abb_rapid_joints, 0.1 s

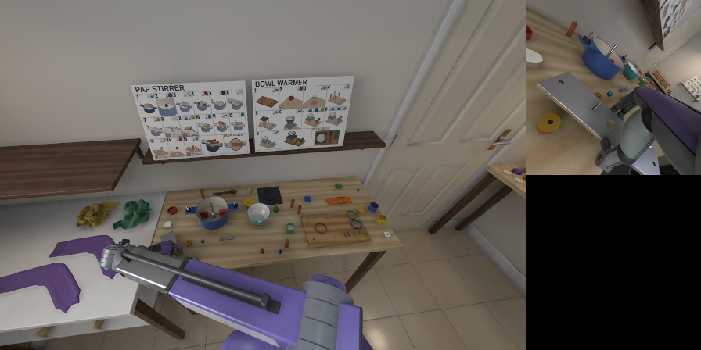R joints -44 75 200 -36 -104 123, 548 319 46, -4 -17 -98, 18 -97 16, 54, tips 18 13 109, 22 83 123, 3 81 123, -9 31 79, -18 32 70. Torso joints 708. Base. Camera 31 138 892, 66 -31 -69, -43 -90 0
MoveAbsJ [-44.2,74.7,199.5,-36.2,-104.3,122.9], vmax, fine, tool0;
g_MoveTo 53.7;
Set_thumb [17.9,13.4,108.8];
Set_index [21.5,82.8,123.3];
Set_middle [2.8,81.3,122.9];
Set_ring [-8.6,31.0,78.5];
Set_little [-18.4,32.0,70.3];
Set_torso [707.6];
Set_base [0.0,0.0,0.0];

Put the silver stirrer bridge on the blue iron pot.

MoveAbsJ [-44.0,77.1,191.2,-36.9,-105.9,120.9], vmax, fine, tool0;
g_MoveTo 38.9;
Set_thumb [16.3,18.4,106.0];
Set_index [22.1,72.4,123.3];
Set_middle [3.2,70.9,120.9];
Set_ring [-8.7,30.6,78.1];
Set_little [-18.1,32.2,71.2];
Set_base [0.1,-0.1,0.0];
